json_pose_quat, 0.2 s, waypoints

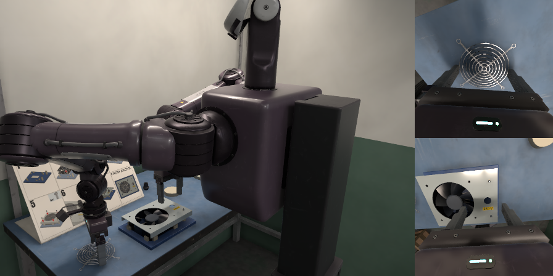R 415 -59 101, 0 0 -100, -1 -100 0, 78. L 445 215 13, 0 0 -100, 93 -36 0, 110. Base. Camera -313 646 622, 60 -75 -29, -77 -63 3
{"right": {"position": [0.415, -0.059, 0.101], "rotation": [0.001, 1.000, -0.004, -0.002], "gripper": 0.078}, "left": {"position": [0.445, 0.215, 0.013], "rotation": [0.001, 0.826, 0.564, -0.003], "gripper": 0.110}, "base": [0.000, 0.000, 0.000]}

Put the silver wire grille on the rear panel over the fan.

{"left": {"position": [0.447, 0.221, 0.013], "rotation": [0.000, 0.826, 0.564, -0.003]}}
